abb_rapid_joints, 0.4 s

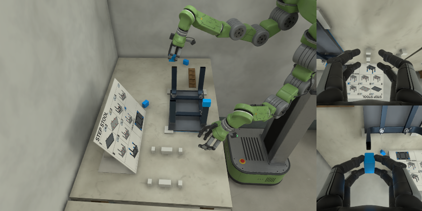R joints -20 60 40 20 128 128 61, 710 3 1145, 31 1 -95, -1 100 1, 18, tips 18 -16 145, 18 18 146, -18 17 145, -18 -17 145. L joints 39 -5 58 69 58 -113 -86, 548 461 960, 57 0 -82, 1 100 1, 42, tips 18 29 146, 18 -29 147, -18 -29 146, -18 28 146. Torso joints 694. Base. Camera 689 1122 1874, 7 -70 -71, -100 -7 -4
T_ROB_R: MoveAbsJ [-19.7,60.4,39.6,19.9,128.2,128.5,61.2], vmax, fine, tool0;
T_ROB_R: g_MoveTo 17.9;
T_ROB_R: Set_thumb [18.2,-16.2,145.3];
T_ROB_R: Set_index [18.4,17.6,145.6];
T_ROB_R: Set_middle [-18.4,17.0,145.3];
T_ROB_R: Set_ring [-18.4,-17.0,145.2];
T_ROB_L: MoveAbsJ [38.8,-5.4,57.8,68.9,58.2,-113.2,-85.9], vmax, fine, tool0;
T_ROB_L: g_MoveTo 41.6;
T_ROB_L: Set_thumb [18.4,28.7,146.3];
T_ROB_L: Set_index [18.4,-28.8,146.7];
T_ROB_L: Set_middle [-18.4,-29.2,146.5];
T_ROB_L: Set_ring [-18.4,28.4,146.4];
Set_torso [693.8];
Set_base [0.0,0.0,0.0];

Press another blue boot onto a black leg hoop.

T_ROB_R: MoveAbsJ [-19.6,60.4,39.8,19.8,128.1,128.6,61.1], vmax, fine, tool0;
T_ROB_R: g_MoveTo 2.9;
T_ROB_R: Set_thumb [18.2,8.3,132.3];
T_ROB_R: Set_index [18.4,-18.9,125.1];
T_ROB_R: Set_middle [-18.4,-18.3,125.1];
T_ROB_R: Set_ring [-18.4,18.0,126.2];
T_ROB_L: MoveAbsJ [38.8,-5.6,57.9,69.1,58.2,-113.3,-85.8], vmax, fine, tool0;
T_ROB_L: g_MoveTo 41.1;
T_ROB_L: Set_thumb [18.3,28.5,146.3];
T_ROB_L: Set_index [18.4,-28.8,146.8];
T_ROB_L: Set_middle [-18.4,-30.1,146.7];
T_ROB_L: Set_ring [-18.4,28.3,146.5];
Set_base [-12.5,3.2,-1.1];
